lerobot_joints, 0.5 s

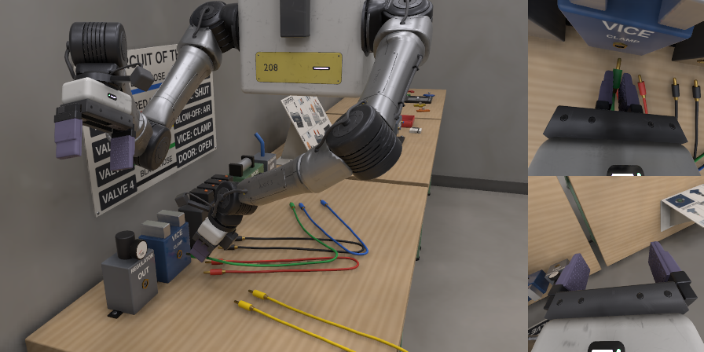R joints 48 7 -19 94 25 -107 120, 636 -133 392, 44 20 -87, 90 -9 43, 94. L joints 63 0 -122 93 38 -32 32, 302 -165 67, 0 -56 -83, -100 0 0, 13. Torso joints 556. Base. Camera 1179 352 585, -88 -36 -32, -37 93 -2
{"right_j1.pos": 48.2, "right_j2.pos": 7.3, "right_j3.pos": -19.0, "right_j4.pos": 94.1, "right_j5.pos": 25.5, "right_j6.pos": -107.3, "right_j7.pos": 120.2, "right_grip.pos": 100, "left_j1.pos": 63.2, "left_j2.pos": 0.3, "left_j3.pos": -121.9, "left_j4.pos": 93.1, "left_j5.pos": 38.5, "left_j6.pos": -32.2, "left_j7.pos": 32.1, "left_grip.pos": 14, "t1.pos": 556.3, "forward.pos": 0.0, "left.pos": 0.0, "turn_left.pos": 0.0}

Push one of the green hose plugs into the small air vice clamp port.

{"right_j1.pos": 48.2, "right_j2.pos": 7.3, "right_j3.pos": -19.0, "right_j4.pos": 94.1, "right_j5.pos": 25.5, "right_j6.pos": -107.3, "right_j7.pos": 120.2, "right_grip.pos": 100, "left_j1.pos": 62.5, "left_j2.pos": -0.7, "left_j3.pos": -121.7, "left_j4.pos": 91.7, "left_j5.pos": 38.4, "left_j6.pos": -32.3, "left_j7.pos": 32.1, "left_grip.pos": 0, "t1.pos": 556.2, "forward.pos": -0.1, "left.pos": -0.1, "turn_left.pos": 0.0}
